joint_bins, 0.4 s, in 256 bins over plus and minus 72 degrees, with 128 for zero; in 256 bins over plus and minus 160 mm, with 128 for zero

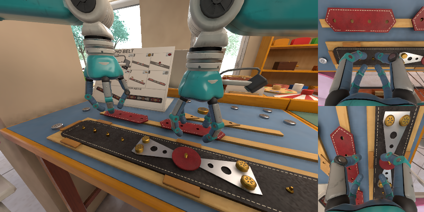R joints 81 26 -70 101 83 -93 -35, 387 -20 920, 0 0 -100, -57 82 0, 61, tips 0 -37 123, 37 0 123, 0 37 123, -37 0 123. L joints 79 59 -71 116 -89 87 18, 408 201 947, 0 0 -100, 57 -82 0, 30, tips 0 22 123, 22 0 123, 0 -22 123, -22 0 124. Torso joints 431. Base. Camera 168 18 1060, 91 18 -38, 19 -98 0

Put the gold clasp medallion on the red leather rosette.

130 129 130 94 129 130 94 123 128 128 128 128 128 128 128 128 128 128 128 128 128 128 128 128 128 128 128 61 128 128 128 128 128 128 128 128 128 128 128 128 128 128 128 128
